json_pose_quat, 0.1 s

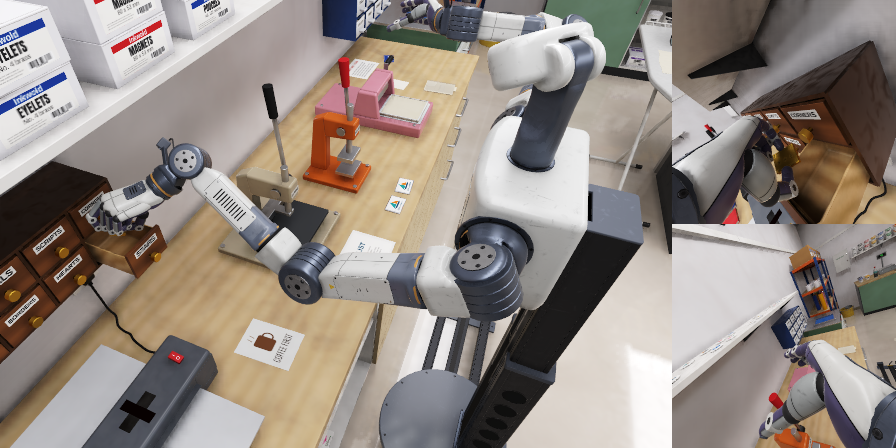R 435 -455 621, 92 -6 -39, 0 -99 15, 96, tips 15 -12 123, 21 106 124, 4 106 125, -13 107 122, -28 104 102. L 784 307 394, 32 32 -89, -50 -74 -45, 15, tips 17 -25 107, 18 -66 108, 6 -44 64, -10 -41 57, -22 -41 52. Base. Camera 119 707 1043, 28 -65 -71, -92 -39 0
{"right": {"position": [0.435, -0.455, 0.621], "rotation": [0.063, 0.833, 0.039, 0.548], "gripper": 0.096, "thumb": [0.015, -0.012, 0.123], "index": [0.021, 0.106, 0.124], "middle": [0.004, 0.106, 0.125], "ring": [-0.013, 0.107, 0.122], "little": [-0.028, 0.104, 0.102]}, "left": {"position": [0.784, 0.307, 0.394], "rotation": [0.209, -0.926, 0.295, -0.108], "gripper": 0.015, "thumb": [0.017, -0.025, 0.107], "index": [0.018, -0.066, 0.108], "middle": [0.006, -0.044, 0.064], "ring": [-0.010, -0.041, 0.057], "little": [-0.022, -0.041, 0.052]}, "base": [0.000, 0.000, 0.000]}

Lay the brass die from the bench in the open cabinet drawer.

{"right": {"position": [0.435, -0.455, 0.620]}, "left": {"position": [0.799, 0.307, 0.371], "rotation": [0.197, -0.928, 0.294, -0.114], "gripper": 0.000, "thumb": [0.017, -0.028, 0.105], "index": [0.018, -0.062, 0.107], "middle": [0.006, -0.045, 0.064], "ring": [-0.010, -0.041, 0.058], "little": [-0.021, -0.040, 0.053]}}
